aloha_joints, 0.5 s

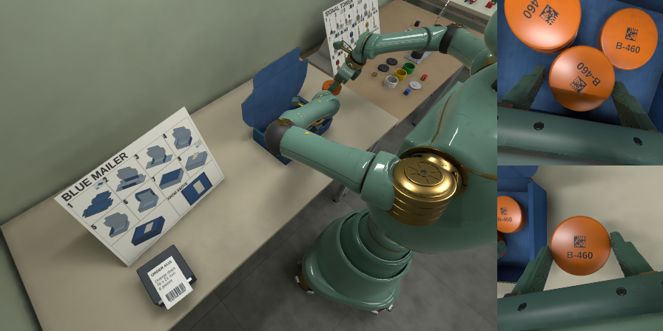R joints 71 52 -75 113 87 -92 72, 501 -222 133, 33 9 -94, 26 -97 0, 75. L joints 82 10 -106 92 78 -86 119, 478 -3 40, 35 0 -94, 0 -100 0, 86. Torso joints 338. Base. Camera 108 635 868, 39 -39 -83, -69 -72 1
[1.437, 0.169, -1.858, 1.607, 1.362, -1.503, 2.072, 0.78, 1.245, 0.915, -1.308, 1.979, 1.514, -1.598, 1.265, 0.68, 0.338, 0.000, 0.000, 0.000]

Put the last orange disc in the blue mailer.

[1.545, 0.255, -1.813, 1.747, 1.478, -1.576, 2.074, 1.00, 1.278, 0.699, -1.361, 1.890, 1.479, -1.701, 1.523, 0.55, 0.338, 0.000, 0.000, 0.000]
